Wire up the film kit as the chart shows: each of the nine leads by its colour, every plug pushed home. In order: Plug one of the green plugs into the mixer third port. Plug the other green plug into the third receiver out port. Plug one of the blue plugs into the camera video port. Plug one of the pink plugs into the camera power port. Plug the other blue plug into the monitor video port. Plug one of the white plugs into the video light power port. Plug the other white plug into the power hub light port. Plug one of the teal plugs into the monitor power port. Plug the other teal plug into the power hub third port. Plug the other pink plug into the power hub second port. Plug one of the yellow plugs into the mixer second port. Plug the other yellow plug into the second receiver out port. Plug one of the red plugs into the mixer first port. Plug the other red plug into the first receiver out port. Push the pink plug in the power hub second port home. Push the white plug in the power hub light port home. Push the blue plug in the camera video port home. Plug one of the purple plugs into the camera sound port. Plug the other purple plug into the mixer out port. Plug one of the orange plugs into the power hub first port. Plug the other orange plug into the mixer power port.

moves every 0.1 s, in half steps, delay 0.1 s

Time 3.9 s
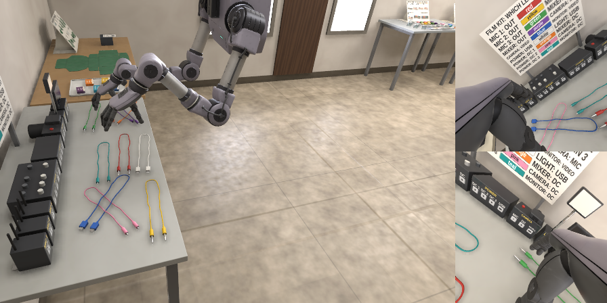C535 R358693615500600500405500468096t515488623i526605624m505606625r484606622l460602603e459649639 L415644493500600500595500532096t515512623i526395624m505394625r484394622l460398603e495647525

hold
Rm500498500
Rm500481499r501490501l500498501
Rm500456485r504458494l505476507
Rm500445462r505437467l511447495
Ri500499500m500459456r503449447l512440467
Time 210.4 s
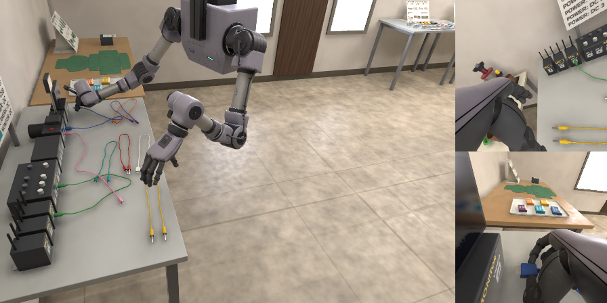C535 R303719651454589498506506600006t513530608i522559610m505545563r488543556l472540551e401657645 L454661448500600500573500569096t515512623i526394624m505394625r484394622l460398603e513663511

hold
R500500500
hold
R500500500
R495500499502500499500
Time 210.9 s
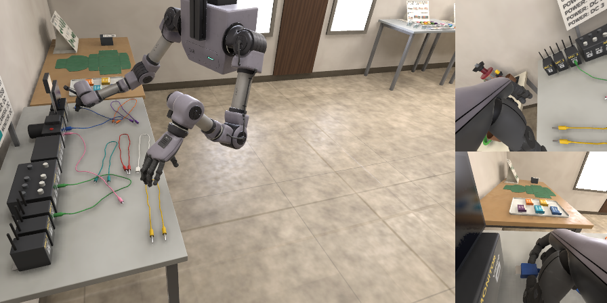C535 R303719651454589498507506600006t513531608i522559610m505545563r488543556l472540551e401657644 L454661448500600500573500569096t515512623i526394624m505394625r484394622l460398603e513663511

R491500496502498499500
R487500494502498499500
R487500494503498498500
R487500494
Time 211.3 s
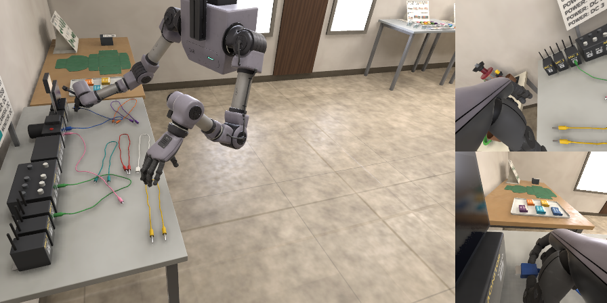C535 R301719650455589499506504600006t513531608i522559610m505545563r488543556l472540551e398656641 L454661448500600500573500569096t515512623i526394624m505394625r484394622l460398603e513663511

R488500495504500500500
R487500498504500500500
R488500495
R494500497502498499500
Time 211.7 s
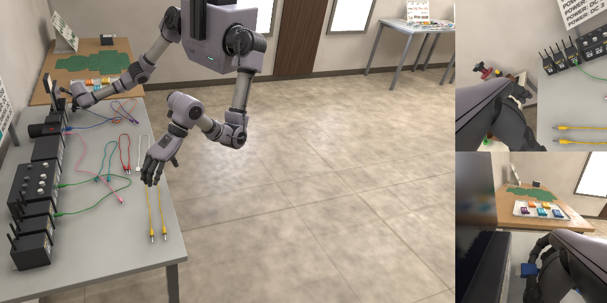C535 R298719649456590501505502600006t513531608i522559610m505545563r488543556l472540551e395655637 L454661448500600500573500569096t515512623i526394624m505394625r484394622l460398603e513663511

hold
R500500500500500500500
hold
hold
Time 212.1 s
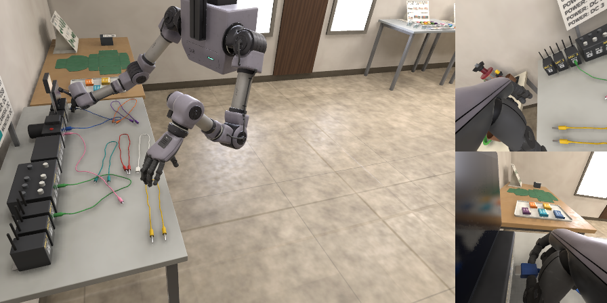C535 R297719649456590501505501600006t513531608i522559610m505545563r488543556l472540551e395655636 L454661448500600500573500569096t515512623i526394624m505394625r484394622l460398603e513663511

hold
hold
R500502500
hold
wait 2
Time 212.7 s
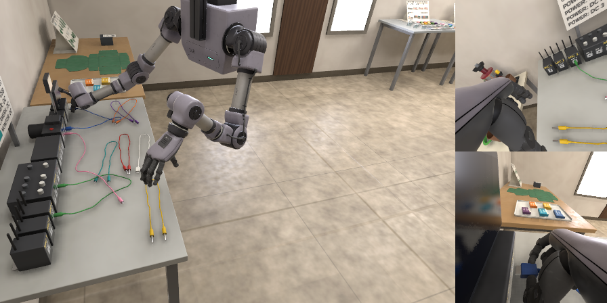C535 R297719649456590501505501600006t513531608i522559610m505545563r488543556l472540551e395654636 L454661448500600500573500569096t515512623i526394624m505394625r484394622l460398603e513663511

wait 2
R497500499
R497498499
R497498499
R497500499
R497500499
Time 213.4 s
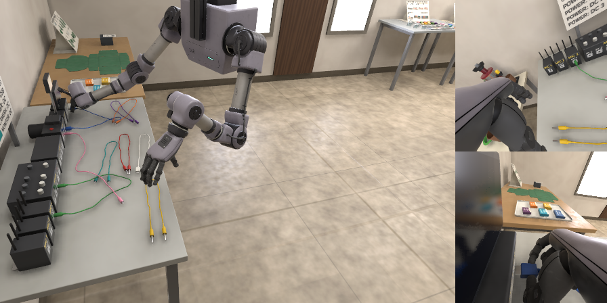C535 R297719649456590501505501600006t513531608i522559610m505545563r488543556l472540551e394654635 L454661448500600500573500569096t515512623i526394624m505394625r484394622l460398603e513663511

R496500498
R497500499
R496500500
R495498499
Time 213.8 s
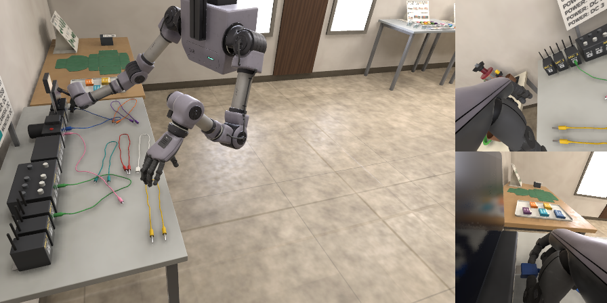C535 R296719648456590501505501600006t513531608i522559610m505545563r488543556l472540551e393654634 L454661448500600500573500569096t515512623i526394624m505394625r484394622l460398603e513663511

R494496497
R494498497
R499500498
hold
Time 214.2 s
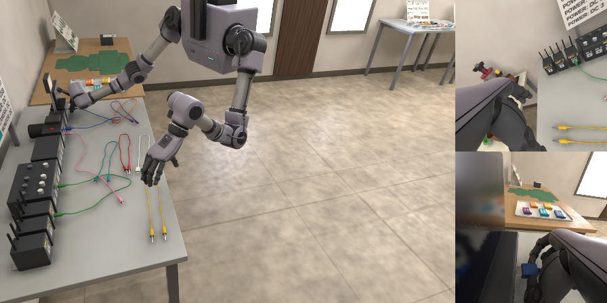C535 R296719649456590501505501600005t512531607i522559610m505545563r488543556l472540551e393653634 L454661448500600500573500569096t515512623i526394624m505394625r484394622l460398603e513663511

R499498498
hold
hold
hold
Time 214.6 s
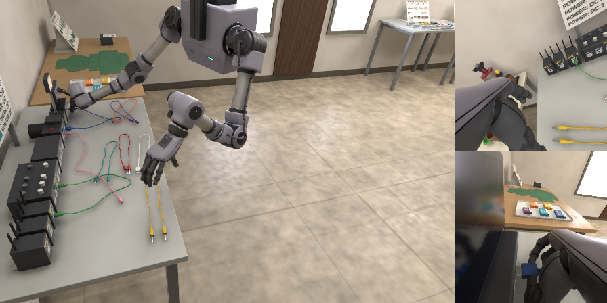C535 R296719648456590501505501600006t512531607i522559610m505545563r488543556l472540551e393653634 L454661448500600500573500569096t515512623i526394624m505394625r484394622l460398603e513663511

R498496501
hold
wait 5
R497498499
R496500498
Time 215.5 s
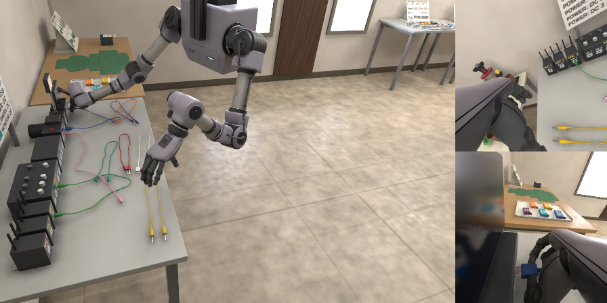C535 R296719649456590501505501600006t512531607i522559610m505545563r488543556l472540551e394654635 L454661448500600500573500569096t515512623i526394624m505394625r484394622l460398603e513663511

hold
R496498498
R495498499
hold
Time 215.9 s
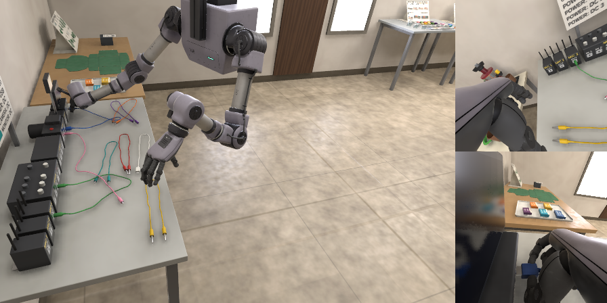C535 R296719649456590501505501600005t512531607i522559610m505545563r488543556l472540551e393653634 L454661448500600500573500569096t515512623i526394624m505394625r484394622l460398603e513663511

R494498497
R492498498
R497498499
hold
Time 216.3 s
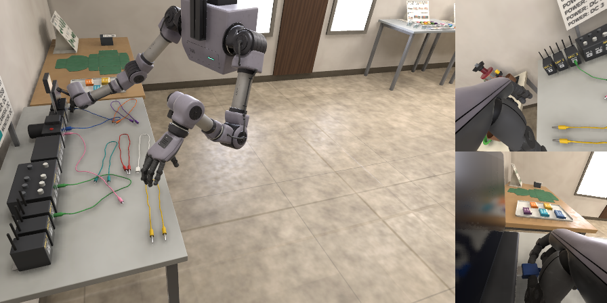C535 R296719649456590501505501600005t511531607i522559610m505545563r488543556l472540551e393653634 L454661448500600500573500569096t515512623i526394624m505394625r484394622l460398603e513663511

hold
hold
hold
hold
R502498499
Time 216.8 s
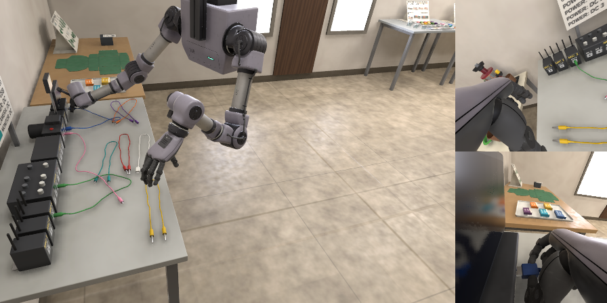C535 R296719649456590501505501600005t511531607i522559610m505545563r488543556l472540551e393653634 L454661448500600500573500569096t515512623i526394624m505394625r484394622l460398603e513663511

hold
R503500501499502503500
R503502501498502504500
R502504503498502504500
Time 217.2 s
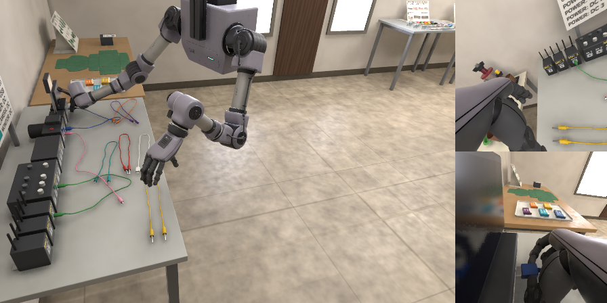C535 R296719648455589501505502600005t512531607i522559610m505545563r488543556l472540551e394654635 L454661448500600500573500569096t515512623i526394624m505394625r484394622l460398603e513663511

R502504503498502504500
R501502502499502503500
R500502500
hold
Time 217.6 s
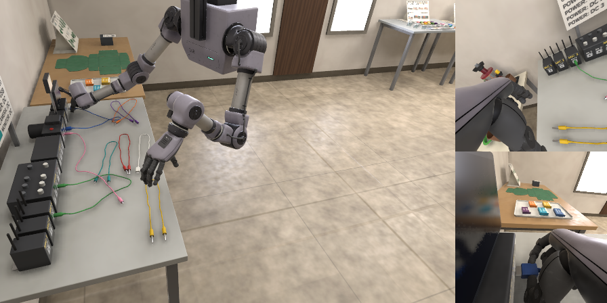C535 R296719649453588500506503600005t512531607i522559610m505545563r488543556l472540551e395654636 L454661448500600500573500569096t515512623i526394624m505394625r484394622l460398603e513663511

hold
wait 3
R497500499
hold
R496500498
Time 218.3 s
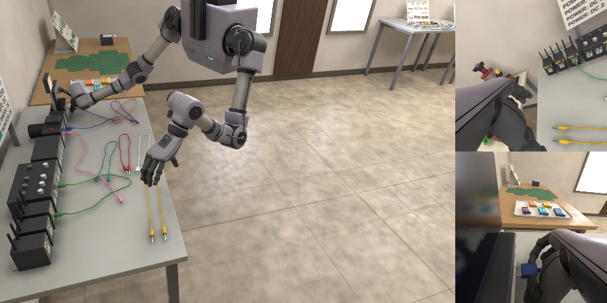C535 R296720649453588500507503600005t512531607i522559610m505545563r488543556l472540551e394654635 L454661448500600500573500569096t515512623i526394624m505394625r484394622l460398603e513663511

hold
R496500498
hold
R495500499
